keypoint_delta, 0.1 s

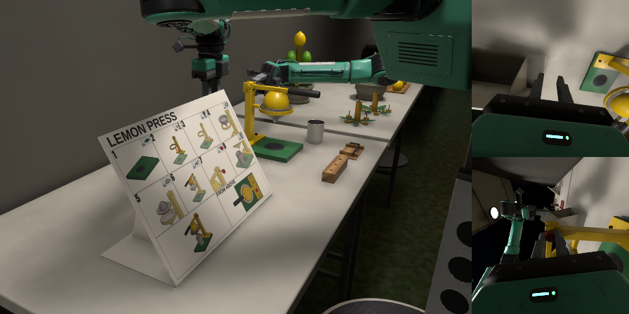R 63 288 1318, -49 1 -87, -22 97 13, 18. L -64 280 1052, 0 100 0, 49 0 87, 28. Base. Camera 500, 0 39 92, 100 0 0

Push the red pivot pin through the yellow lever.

R500500498503485499496516503 L500500500 B500500500
